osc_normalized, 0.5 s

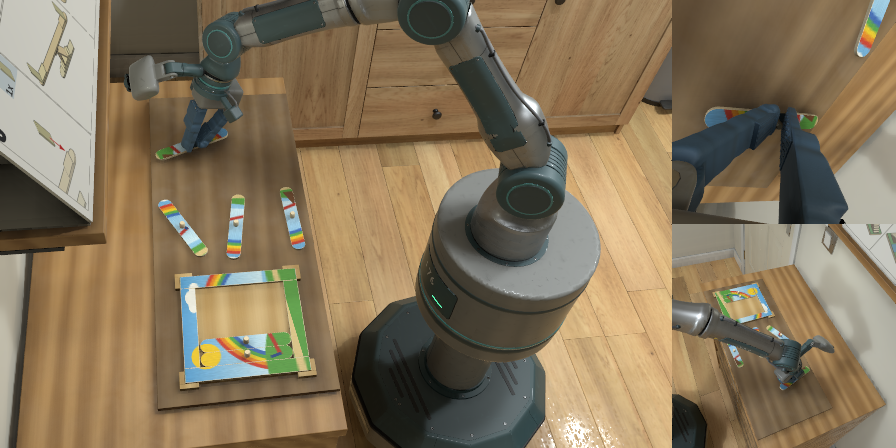R 607 -316 39, 34 5 -94, 93 12 34, 8. Camera 800 729 1143, -29 -55 -78, -94 34 10

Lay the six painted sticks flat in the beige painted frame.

[0.008, 0.302, 0.140, 0.000, -0.010, 0.355, 0.82]
